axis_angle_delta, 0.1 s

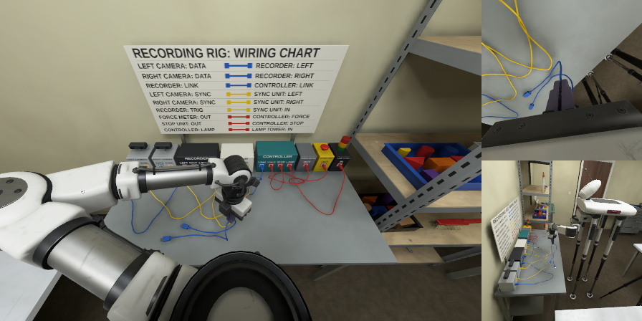R 495 34 139, -10 9 -99, -64 -77 -1, 3. Base. Head 0 46. Camera 251 0 672, 70 0 -72, 0 -100 0

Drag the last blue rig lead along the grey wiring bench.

position: -0.1 -3.6 -2.9; rotation: -0.78 -0.51 -0.37 0.2; gripper: 0.0
base: 0.0 0.0 0.0
head: 0.1 0.0
